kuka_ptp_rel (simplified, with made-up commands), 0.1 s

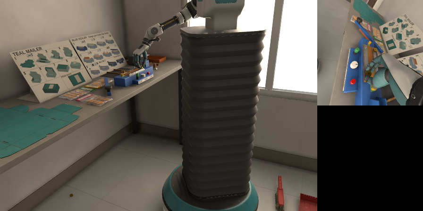R joints -27 63 102 74 -34 -25, 338 -448 867, 0 0 -100, 89 45 0, 13, tips 14 34 123, 24 61 125, 6 63 125, -10 40 60, -21 39 54. Torso joints 459. Base. Camera 395 1231 1277, -9 -92 -38, -99 11 -5

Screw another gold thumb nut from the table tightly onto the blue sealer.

PTP_REL {A1 -1.10, A2 -1.81, A3 1.09, A4 -9.99, A5 0.26, A6 11.88}
GRIP(0.0)
SET_thumb({thumb_x -0.3, thumb_y -4.1, thumb_z 2.1})
SET_index({index_x 0.6, index_y 1.8, index_z 1.2})
SET_middle({middle_x 0.0, middle_y 1.8, middle_z 1.1})
SET_ring({ring_x 0.1, ring_y 0.4, ring_z -1.2})
SET_little({little_x -0.1, little_y 0.4, little_z -1.3})
